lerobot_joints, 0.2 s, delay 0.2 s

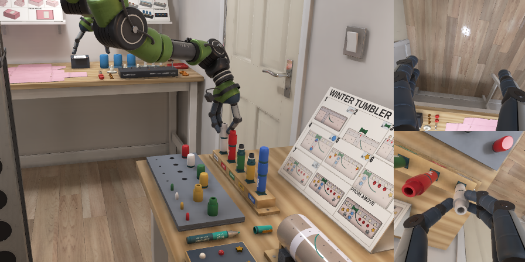R joints -25 18 63 -40 -82 -84, 549 -76 102, 0 0 -100, -44 90 0, 15, tips 0 -16 144, 12 16 146, -12 16 146. L joints 65 31 64 -38 -110 -74, 253 741 238, 0 0 -100, -100 0 0, 126, tips 0 75 145, 12 -74 147, -12 -74 147. Torso joints 841. Base. Camera 22 -1178 519, 34 88 -33, 93 -36 2
{"right_j1.pos": -25.3, "right_j2.pos": 17.7, "right_j3.pos": 62.5, "right_j4.pos": -40.4, "right_j5.pos": -81.8, "right_j6.pos": -83.7, "right_grip.pos": 12, "right_thumb_x.pos": 0.0, "right_thumb_y.pos": -16.0, "right_thumb_z.pos": 144.3, "right_index_x.pos": 11.5, "right_index_y.pos": 15.9, "right_index_z.pos": 145.9, "right_middle_x.pos": -11.5, "right_middle_y.pos": 16.3, "right_middle_z.pos": 145.9, "left_j1.pos": 65.0, "left_j2.pos": 31.4, "left_j3.pos": 64.2, "left_j4.pos": -38.4, "left_j5.pos": -110.2, "left_j6.pos": -73.9, "left_grip.pos": 100, "left_thumb_x.pos": 0.0, "left_thumb_y.pos": 75.2, "left_thumb_z.pos": 145.4, "left_index_x.pos": 11.5, "left_index_y.pos": -74.1, "left_index_z.pos": 146.5, "left_middle_x.pos": -11.5, "left_middle_y.pos": -74.1, "left_middle_z.pos": 146.5, "t1.pos": 841.5, "forward.pos": 0.0, "left.pos": 0.0, "turn_left.pos": 0.0}

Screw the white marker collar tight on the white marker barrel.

{"right_j1.pos": -24.9, "right_j2.pos": 21.3, "right_j3.pos": 57.2, "right_j4.pos": -38.4, "right_j5.pos": -90.0, "right_j6.pos": -71.5, "right_grip.pos": 0, "right_thumb_x.pos": 0.0, "right_thumb_y.pos": 1.3, "right_thumb_z.pos": 136.8, "right_index_x.pos": 11.5, "right_index_y.pos": 1.0, "right_index_z.pos": 140.0, "right_middle_x.pos": -11.5, "right_middle_y.pos": 0.5, "right_middle_z.pos": 139.8, "left_j1.pos": 65.0, "left_j2.pos": 31.4, "left_j3.pos": 64.3, "left_j4.pos": -38.4, "left_j5.pos": -110.3, "left_j6.pos": -74.0, "left_grip.pos": 100, "left_thumb_x.pos": 0.0, "left_thumb_y.pos": 75.2, "left_thumb_z.pos": 145.4, "left_index_x.pos": 11.5, "left_index_y.pos": -74.1, "left_index_z.pos": 146.5, "left_middle_x.pos": -11.5, "left_middle_y.pos": -74.1, "left_middle_z.pos": 146.5, "t1.pos": 841.5, "forward.pos": 0.0, "left.pos": 0.1, "turn_left.pos": 0.0}
